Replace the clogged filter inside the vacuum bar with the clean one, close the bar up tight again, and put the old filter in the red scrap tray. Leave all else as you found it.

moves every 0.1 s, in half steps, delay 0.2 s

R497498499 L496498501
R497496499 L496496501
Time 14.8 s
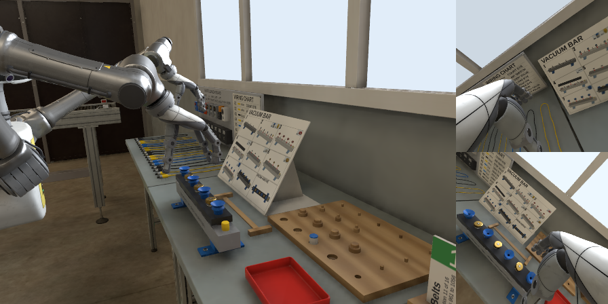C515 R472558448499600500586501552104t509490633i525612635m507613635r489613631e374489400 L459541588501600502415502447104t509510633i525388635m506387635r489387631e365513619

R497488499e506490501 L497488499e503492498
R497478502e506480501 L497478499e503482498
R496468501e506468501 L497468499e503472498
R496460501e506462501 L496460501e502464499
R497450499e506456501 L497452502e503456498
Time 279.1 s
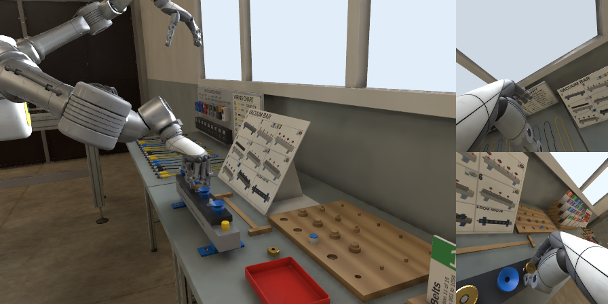C515 R473584481500600500586501450009t516535634i516572635m507548568r489546560e436521406 L459479588501600502415502447104t509510633i525388635m506387635r489387631e365450619

R497496499500490500500t502526489
R496496501500490500500t502526490
R496496501500492500500t502526490
R498496501500492500500t502526490
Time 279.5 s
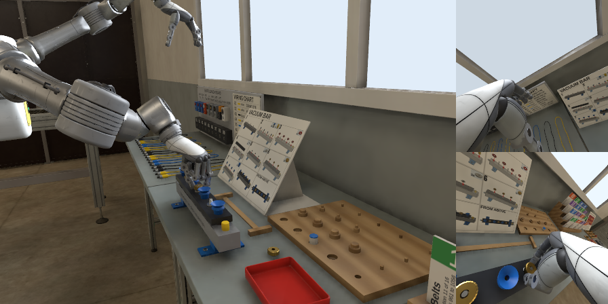C515 R473584481499600500589501455008t516536634i516573635m507548568r489547560e435520405 L459479588501600502415502447104t509510633i525388635m506387635r489387631e365450619

R498496501500490500500t502526490
R496496501500490500500t502526490
Rt502526490
Rt501526490
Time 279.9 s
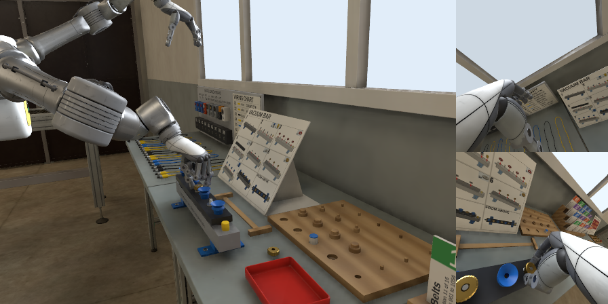C515 R473584481499600500592501461008t516536634i516573635m507548568r489547560e435519403 L459479588501600502415502447104t509510633i525388635m506387635r489387631e365450619

Rt501525490i505473490
Rt501525490
R498496501502498499500t501525490
R498496501502492499500t501525490
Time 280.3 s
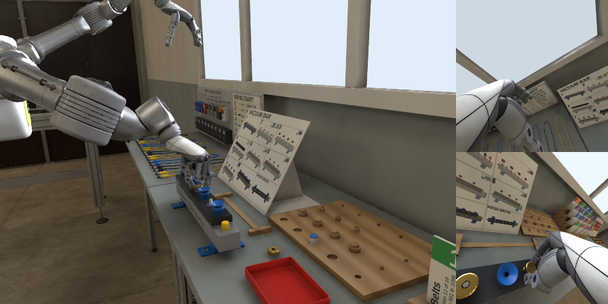C515 R473584481499600500592501462008t516536634i517573635m507548568r489547560e435518403 L459479588501600502415502447104t509510633i525388635m506387635r489387631e365450619

R498496501500488500500t501526490
R498496501500486500500t501526490
R498496501500486500500t501526490e500482493
R498496501500484500500t501526490
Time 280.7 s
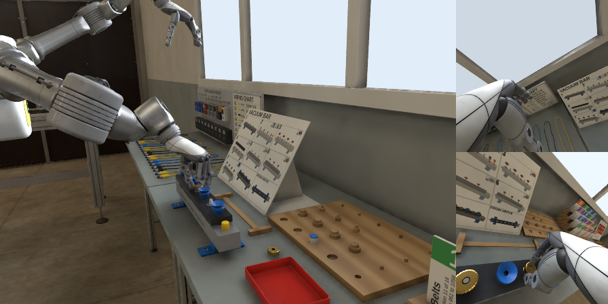C515 R473584481499600500595501468009t516536634i517573635m507548568r489547560e434517402 L459479588501600502415502447104t509510633i525388635m506387635r489387631e365450619

R500496500500484500500t501526490
R500496500500486500500t501526490
R500496500502486499500t501527489i503474491
R501496502502486499500t501527489
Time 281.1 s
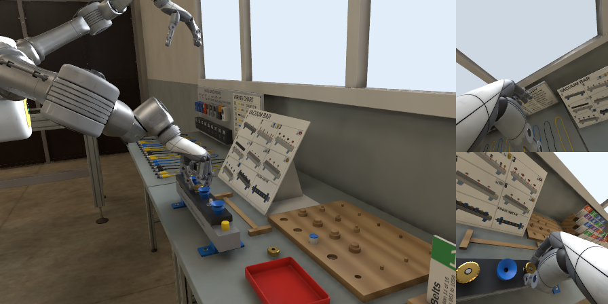C515 R473584481499600500598501478009t516535634i517572635m507548568r489547560e433513400 L459479588501600502415502447104t509510633i525388635m506387635r489387631e365450619

R501496502500486500500t502527489
R500496500500490500500t502527489
Rt502527489
Rt502528489
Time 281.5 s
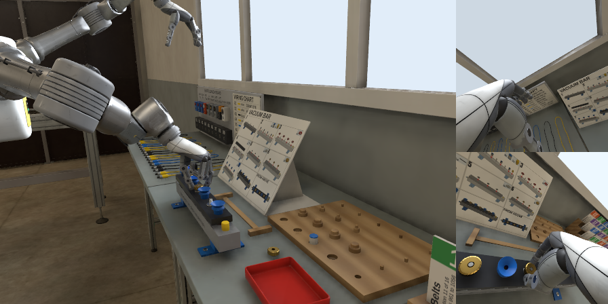C515 R473584481499600500599501487009t516534634i516571635m507548568r489547560e432511398 L459479588501600502415502447104t509510633i525388635m506387635r489387631e365450619

Rt502528489
R498496501499498498500t502528489
R498496501499486498500t502528489
R498496501500472500500t502528489
R500496500502454499500t502528489
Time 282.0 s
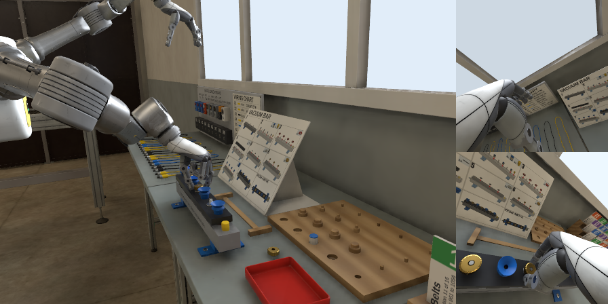C515 R473584481499600500599501489009t516534634i516571635m507548568r489547560e431510397 L459479588501600502415502447104t509510633i525388635m506387635r489387631e365450619

R500496500502438499500t502528489
R498496501500426500500t501528489
R498498501500418500500t501527489
R498496501503414501500t501527489
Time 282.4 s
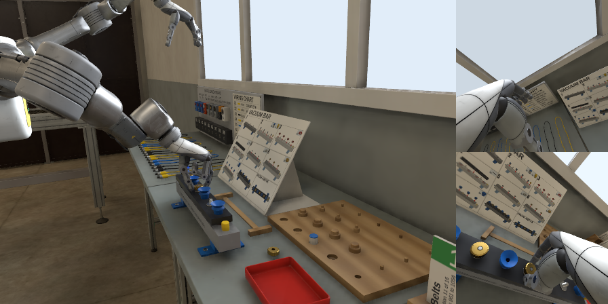C515 R473584481499600499597501524009t516534634i516571635m507548568r489547560e427501391 L459479588501600502415502447104t509510633i525388635m506387635r489387631e365450619

R498496501503416501500t501527489
R498498501503422501500t501528489
R498498501501430502500t501528489
R499496503501444502500t501528489
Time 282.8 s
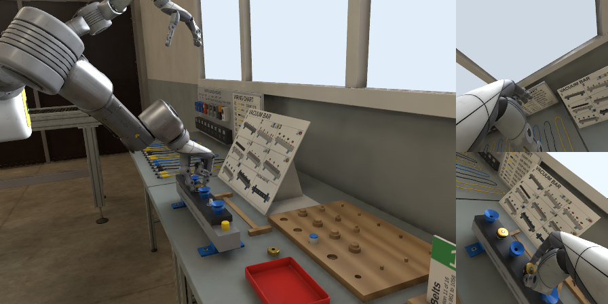C515 R473584480499600499567501574009t516534634i516571635m507548568r489547560e425490390 L459479588501600502415502447104t509510633i525388635m506387635r489387631e365450619

R498496504502458499500t501528489e520472522
R497496502502478499500t501528489i504476491
R497496502500492500500t501528490
Rt501528490
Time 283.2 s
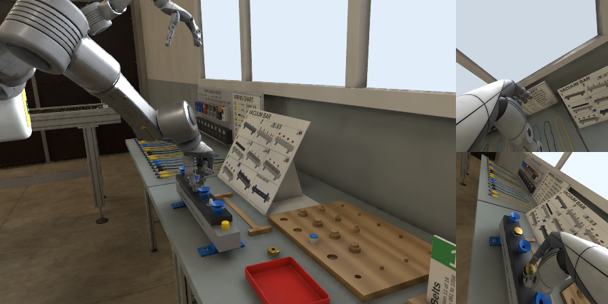C515 R473584480500600500536500593010t516533634i516570635m507548568r489547560e427484393 L459479588501600502415502447104t509510633i525388635m506387635r489387631e365450619

Rt501528489
Rt501522492i503482494
Rt500508498i501494499
Rt500499500i500501500
hold
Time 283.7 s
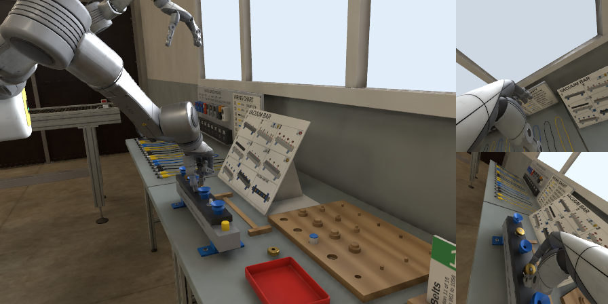C515 R473584480500600500535500594011t516532634i516571635m507548568r489547560e428484393 L459479588501600502415502447104t509510633i525388635m506387635r489387631e365450619

Ri500501500
Rt500500499i500501500
Rt500499500i500503500
Rt499494499i500505500m500499504r500498503
Rt499493500m500498507r500497507
Rt499495500m499499509r500497507
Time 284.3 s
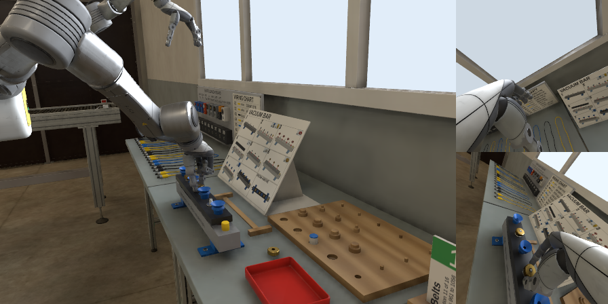C515 R473584480500600499535501594015t515529634i516574635m507548568r489547560e428484393 L459479588501600502415502447104t509510633i525388635m506387635r489387631e365450619

R496500501500502500500t500499500m499500507r500499506
R496500501500514500500m500501505r500500504
R497498499500530500500t500501500r500500503
R496498501500548500500m500500502
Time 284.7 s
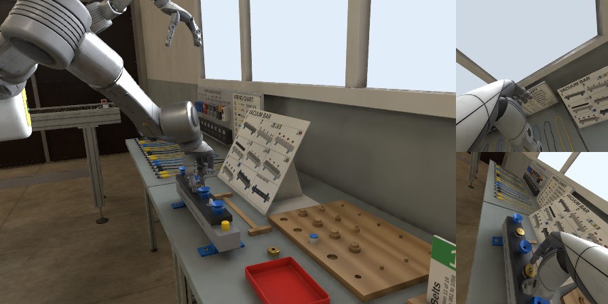C515 R473584480499600499536501593022t514524634i516577635m507547577r489544568e427484393 L459479588501600502415502447104t509510633i525388635m506387635r489387631e365450619

R494498502500562500500
R495500503500576500500r500500501
R498498504501586497500
R499498503501594497500
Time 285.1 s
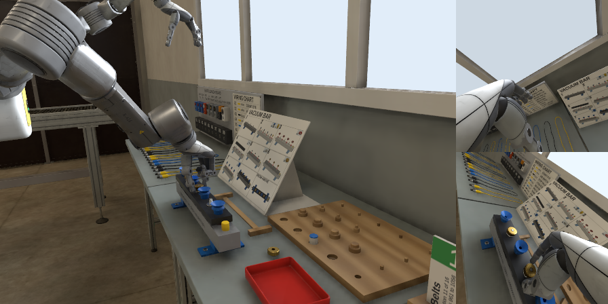C515 R473584480498600499567502574021t514525634i516578635m507547580r489544571e425491390 L459479588501600502415502447104t509510633i525388635m506387635r489387631e365450619

R498498501501596497500e528570527
R496498501499594498500
R496498501497592499500
R496498501497584502500
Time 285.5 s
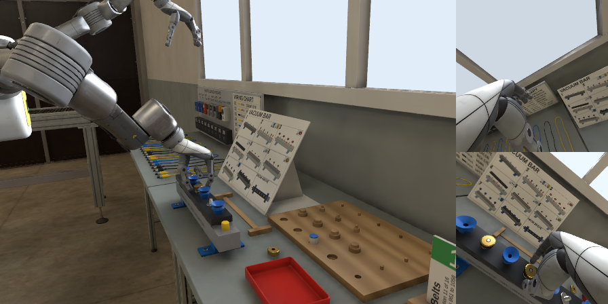C515 R473584481499600501598500518021t514525634i516578635m507547580r489544571e429504394 L459479588501600502415502447104t509510633i525388635m506387635r489387631e365450619

R494498502497572502500
R494498502496556501500
R496498501496542501500e524534542
R496498501496524501500
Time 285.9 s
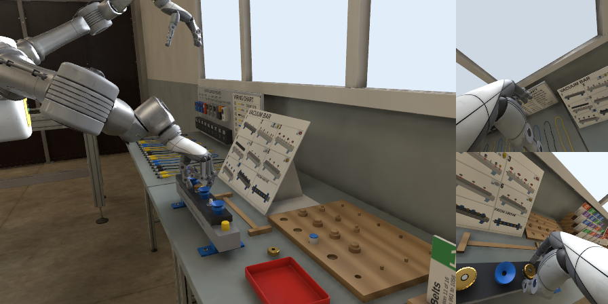C515 R473584481499600502593501462021t514525634i516578635m507547580r489544571e435517403 L459479588501600502415502447104t509510633i525388635m506387635r489387631e365450619

R497498502
hold
hold
Rt500501500
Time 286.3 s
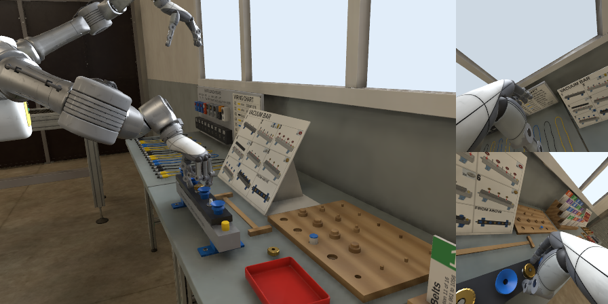C515 R473584481500600500586501449021t514525634i516578635m507547580r489544571e437519406 L459479588501600502415502447104t509510633i525388635m506387635r489387631e365450619

Rt501504500i500497500
hold
Rt501504500i500497500
Rt501503500i500497500
Rt501503500i500497500
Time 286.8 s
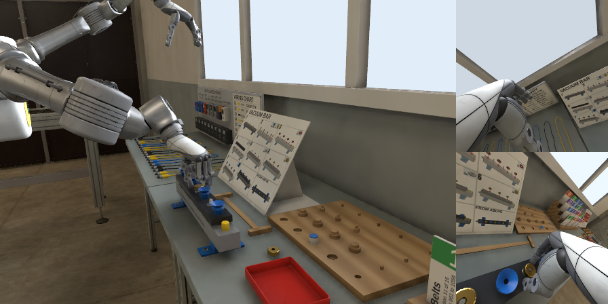C515 R473584481499600500586501449015t515530634i516575635m507547580r489544571e437519406 L459479588501600502415502447104t509510633i525388635m506387635r489387631e365450619

Rt501503500i500497500
Rt501503500i500496500
R497498499502498499500t500498500
R497498499502486499500t500501500i500499500
R497498499500470500500t500506499i500495499m500500499r500500498
R496498501500452500500t501510498i501492498m500500496r500500497
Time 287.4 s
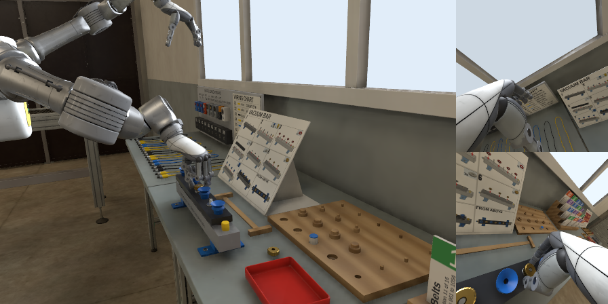C515 R473584481500600501588501453013t515530634i517572635m507547580r489544571e436518405 L459479588501600502415502447104t509510633i525388635m506387635r489387631e365450619

R497498499500438500500t500507498i501493498r500500497
R497498499500424500500t500508498i501492498m500500496r500500497
R497498499502414499500t500509498i501491498m500500497r500500497e464424452
R497498499503406501500t500509498m500500497r500500497
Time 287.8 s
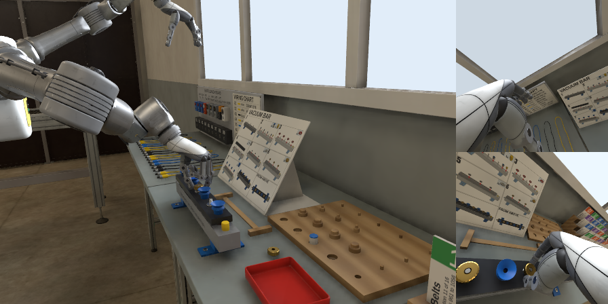C515 R473584481499600499600501492011t516532634i517571635m507547576r489544568e432510397 L459479588501600502415502447104t509510633i525388635m506387635r489387631e365450619

R497496499503402501500t501511497i502490497m500500497r500500497
R497496499503404501500t501511497i502489497m500500497r500501497
R497498499503408501500t500511497m500500497r500501497
R497498499503416501500t500510497m500500497r500501497
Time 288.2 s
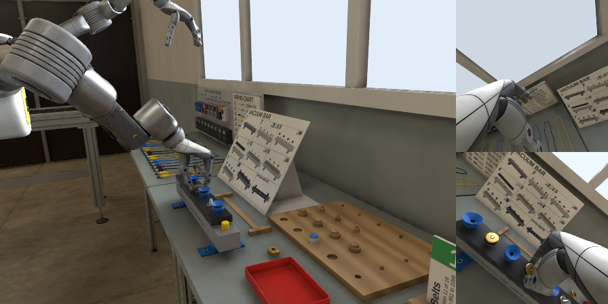C515 R473584480499600498583501556010t516533634i517571635m507547572r489544564e426494390 L459479588501600502415502447104t509510633i525388635m506387635r489387631e365449620

R497496499503426501500t500510497m500501498r500501498
R498496501503444501500t500510497m500501498r500501498
R497498502501460502500t500510498m500502499r500501499
R497498502500476500500t500511498
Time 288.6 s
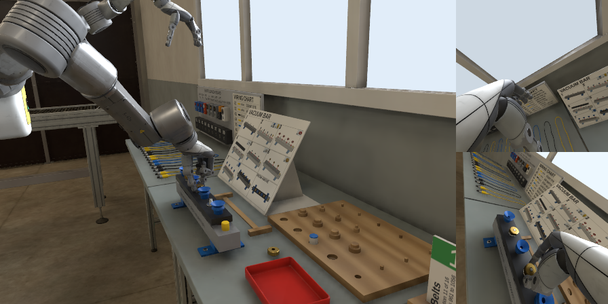C515 R473584480500600499544501590011t516532634i517571635m507548569r489546561e427485392 L459479588501600502415502447104t509510633i525388635m506387635r489387631e365449620

Rt500511497
R496498501t500512497i501490498
Rt500512497
Rt500511497
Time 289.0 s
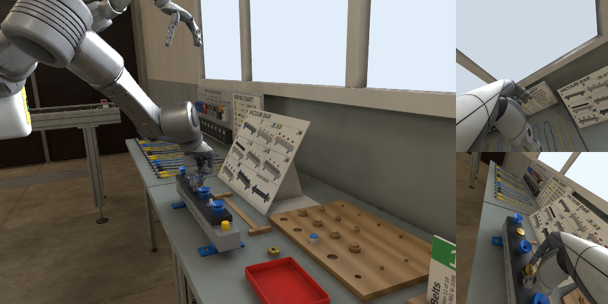C515 R473584480500600499535501594011t516532634i516571635m507549568r489546560e428483394 L459479588501600502415502447104t509510633i525388635m506387635r489387631e365449620

Rt500511497
Rt500506499i501495499
Rt500501500i501500500
Rt500499500i500501500
hold
Rt500499500i500501500
Ri500501500
Rt499495500i500505500m500500501
Rt499494500m500499505r500498505
Rt500496500i500503500m500498508r500499506
Rm500498508r500499507
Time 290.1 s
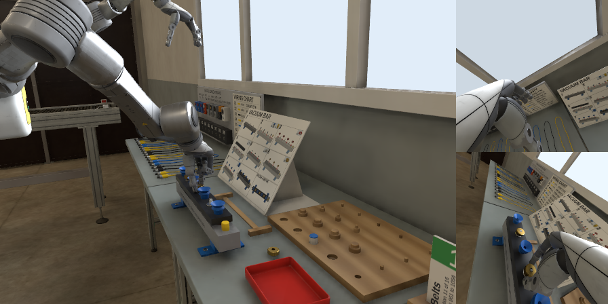C515 R473584480499600499535501594018t515528634i516575636m507549569r489546560e428483394 L459479588501600502415502447104t509510633i525388635m506387635r489387631e365449620

R496498501500508500500m500500506r500499506
R497498502500522500500m500499503r500499505
R496498501500538500500m500500502
R496500501500554500500m500500502
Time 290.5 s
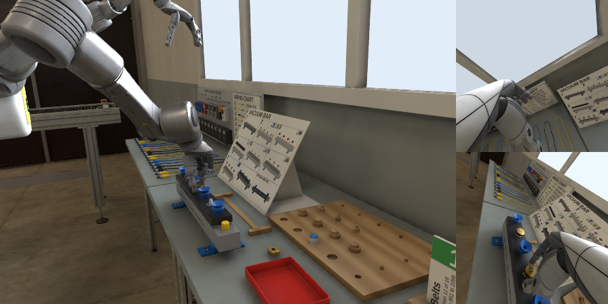C515 R473584480499600499538501592021t514525634i517577636m507547578r489544569e427484393 L459479588501600502415502447104t509510633i525388635m506387635r489387631e365449619

R496500501500570500500
R497498502501582497500
R498496501501592497500
R498498501501596497500
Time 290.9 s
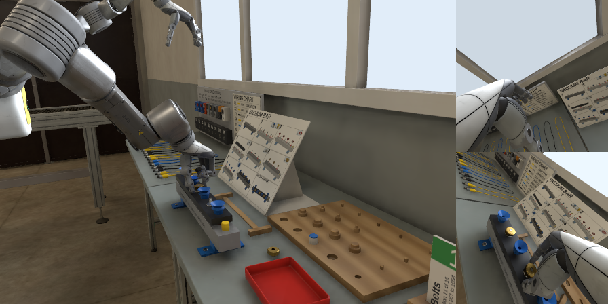C515 R473584480498600499572502569021t514525634i517577636m507547580r489544571e425492390 L459479588501600502415502447104t509510633i525388635m506387635r489387631e365449620

R498498501500596500500e531576534
R497498502497594499500
R495498503497586499500
R494502502497578499500e540572558
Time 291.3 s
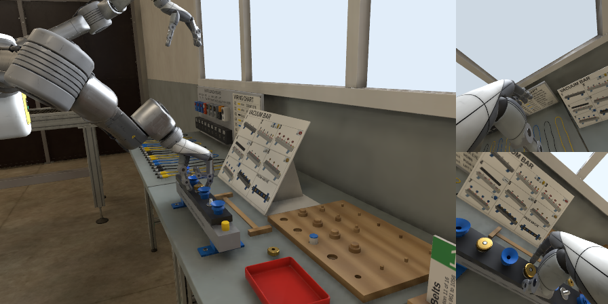C515 R474584480499600502600501509021t514525634i517577636m507547580r489544571e430506395 L459479588501600502415502447104t509510633i525388635m506387635r489387631e365449620

R496500501496566501500
R496498501496550501500
R497496502497532502500
hold
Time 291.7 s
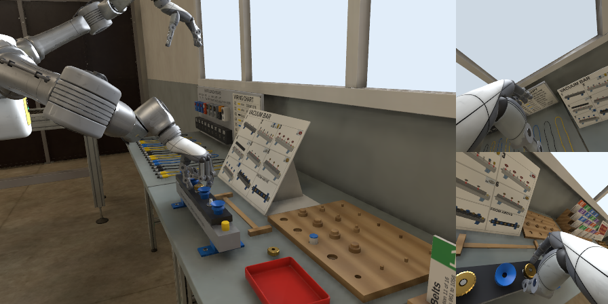C515 R473584481500600502591501458021t514525634i517577636m507547580r489544571e435518404 L459479588501600502415502447104t509510633i525388635m506387635r489387631e365449619

hold
R496498501
hold
Rt501504500i500496500
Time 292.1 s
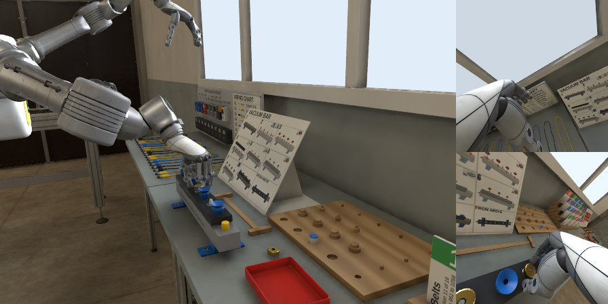C515 R473584481499600501586501450021t514525634i517577636m507547580r489544571e436519406 L459479588501600502415502447104t509510633i525388635m506387635r489387631e365449619

Rt501506500i500495500
Ri500495500
Rt501505500i500495500
Rt501504500i500497500
Rt500501499i500497499
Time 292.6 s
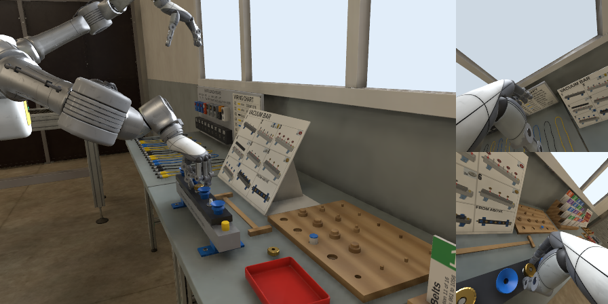C515 R473584481499600501586501450013t515531635i517572636m507547580r489544571e436519406 L459479588501600502415502447104t509510633i525388635m506387635r489387631e365449619

Rt500505498i500493498m500500499r500500499
Rt500509497i501489497m500500496r500500497
R496496501499494498500t501511497i502488497
R497496502499480498500t501511497m500500496r500500497
R497498502500462500500t501511498m500500497r500500497
R497496499503444501500t500510498m500500497r500500497
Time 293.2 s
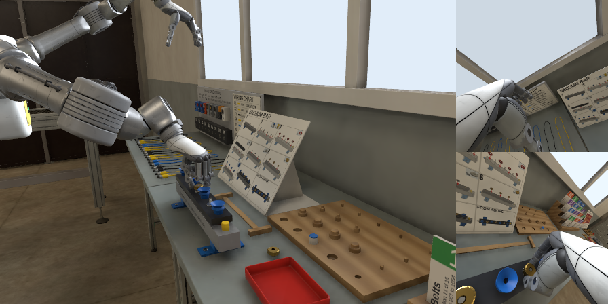C515 R473584481500600500589500455011t516532634i517571635m507547576r489544568e436518405 L460479588501600502415502447104t509510633i525388635m506387635r489387631e365449619

R497496499502430499500t500510498m500500497r500500497
R497496499502418499500t500510497m500500497r500501497e466428451
R497498499500410500500t500510497i501489497m500500497r500501497
R497498499501404502500t500510497m500500497r500501497
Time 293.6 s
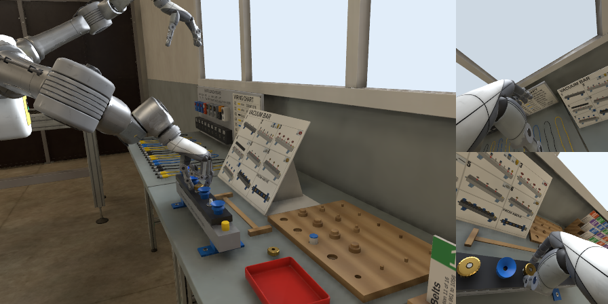C515 R473584481499600499600501500011t516532634i517571635m507547572r489544564e430508396 L459479588501600502415502447104t509510633i525388635m506387635r489387631e365449619

R496498501503404501500t500510497m500501497
R497496499503406501500t500510497r500501498
R497498499503412501500t500510498m500501499
R497498499504420502500t500510498r500501499
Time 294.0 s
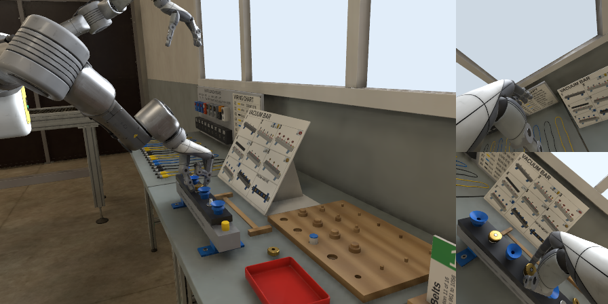C515 R473584480500600498578502562011t516532634i516571635m507548568r489545561e425493390 L459479588501600502415502447104t509510633i525388635m506387635r489387631e365449620

R497496499504434502500t500510498
R498496501503452501500t500510497
R497498502500470500500t500510497
R496498501499486498500t500510497
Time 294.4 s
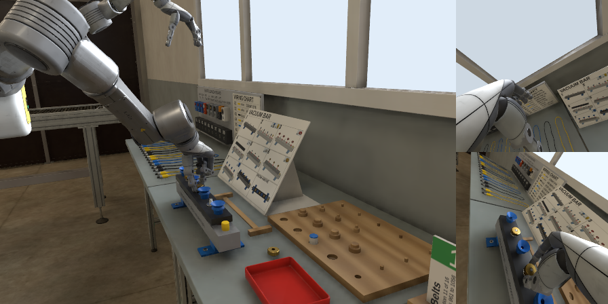C515 R473584480499600500541500591011t515532634i516570635m507548568r489546560e427484393 L459479588501600502415502447104t509510633i525388635m506387635r489387631e365449620

Rt500510497
R496498501t500511497
Rt500510497
Rt500510497
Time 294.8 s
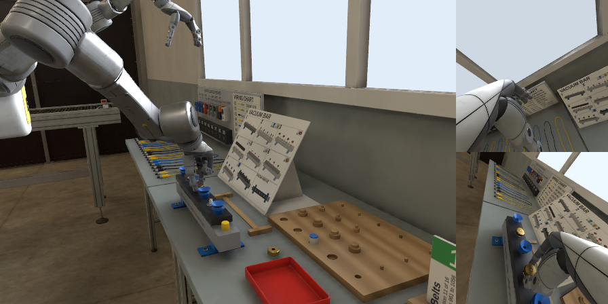C515 R473584480500600500535500594011t516532634i516570635m507548568r489546560e428483393 L459479588501600502415502447104t509510633i525388635m506387635r489387631e365449620

Rt500510497
R494498502t500510497
Rt500510498
Rt500510498
R494496502500498500500t499510498
Rt499511497
Rt499508498i501492498
